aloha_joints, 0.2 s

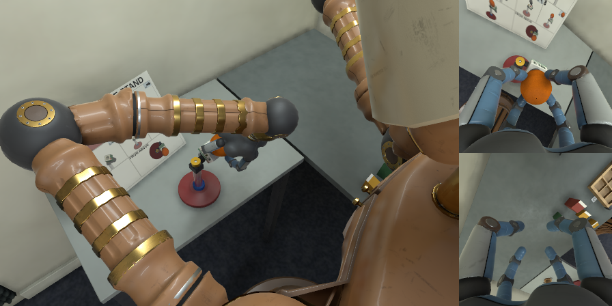R joints 30 100 88 117 80 88 -39, 120 -760 268, 0 0 -100, 31 95 0, 70, tips 0 -45 179, 45 0 179, 0 45 179, -45 0 179. L joints 4 105 -98 130 -113 93 108, 489 -139 256, 57 -4 -82, 76 -33 55, 59, tips 0 39 179, 37 1 178, -3 -39 178, -40 1 179. Torso joints 307. Camera 103 276 973, 39 -45 -80, -75 -66 0
[0.062, 1.841, -1.712, 2.273, -1.974, 1.627, 1.882, 0.30, 0.000, 0.039, 0.179, 0.037, 0.001, 0.178, -0.003, -0.039, 0.178, -0.040, 0.001, 0.179, 0.529, 1.742, 1.528, 2.038, 1.402, 1.536, -0.684, 0.36, 0.000, -0.045, 0.179, 0.045, 0.000, 0.179, 0.000, 0.045, 0.179, -0.045, 0.000, 0.179, 0.307]

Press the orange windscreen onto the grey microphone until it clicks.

[0.060, 1.844, -1.705, 2.276, -1.966, 1.631, 1.884, 0.22, 0.000, 0.024, 0.173, 0.016, -0.001, 0.168, -0.003, -0.017, 0.168, -0.018, 0.003, 0.169, 0.529, 1.742, 1.529, 2.038, 1.402, 1.535, -0.684, 0.36, 0.000, -0.045, 0.179, 0.044, 0.000, 0.179, 0.000, 0.045, 0.179, -0.045, 0.000, 0.179, 0.307]
